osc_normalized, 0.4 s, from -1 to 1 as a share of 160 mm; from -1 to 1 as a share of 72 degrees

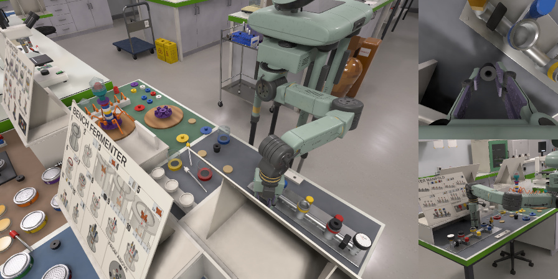R 673 294 53, 0 0 -100, -57 82 0, 31. Base. Camera 1098 486 729, -52 -54 -66, -71 70 -2

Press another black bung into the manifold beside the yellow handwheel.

[0.000, 0.000, 0.034, 0.000, 0.000, 0.000, 0.65, 0.000, 0.000, 0.000]
